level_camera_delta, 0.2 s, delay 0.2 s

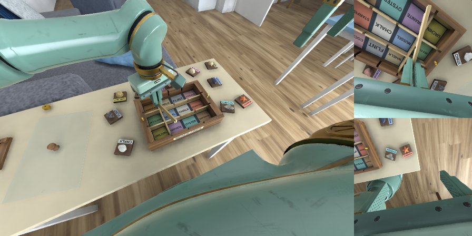R 338 142 311, 0 100 0, 92 0 40, 110. L -67 317 248, -1 100 -1, -75 -1 -66, 4. Base. Camera 1227, 0 86 50, 100 0 0

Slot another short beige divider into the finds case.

R500500500500500500500 L566517518500535499496 B500500500
